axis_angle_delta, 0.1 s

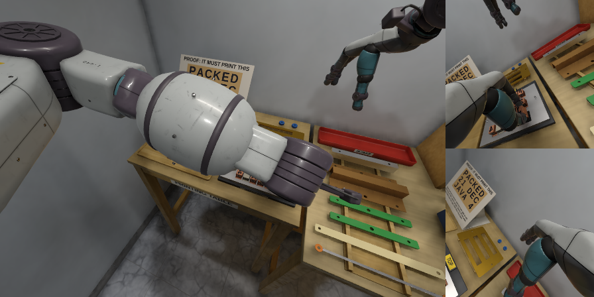R 685 -369 254, 0 0 -100, 100 0 0, 119, tips 21 -14 152, 30 130 154, 6 130 154. L 519 -183 69, 9 -2 -100, -94 33 -9, 4, tips 21 -40 153, 24 -75 155, 9 -55 79. Base. Head -3 46. Camera 243 -4 490, 70 -3 -72, -5 -100 0

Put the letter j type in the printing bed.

right position: 0.0 0.0 0.0; thumb: 0.0 0.0 0.0; index: 0.0 0.0 0.0; middle: 0.0 0.0 0.0
left position: 0.0 0.0 -0.5; gripper: 0.0; thumb: 0.1 -1.4 -0.4; index: 0.2 1.4 -0.5; middle: 0.0 0.0 0.0
base: 0.0 0.0 0.0
